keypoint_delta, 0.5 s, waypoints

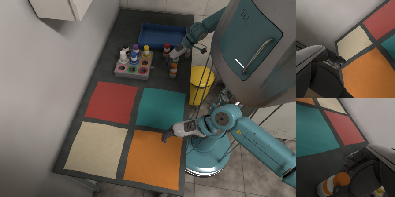R 145 788 721, 0 100 0, -96 0 -28, 28, tips 15 25 125, 21 68 126, 4 68 126. L 119 683 261, 0 100 0, 100 0 3, 96, tips 15 12 123, 21 -106 124, 4 -106 125. Base. Camera 885, 0 84 54, 100 0 0

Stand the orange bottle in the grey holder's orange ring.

R500500500483500495518500506t501515496i499490497m501494498 L500500500 B500500500
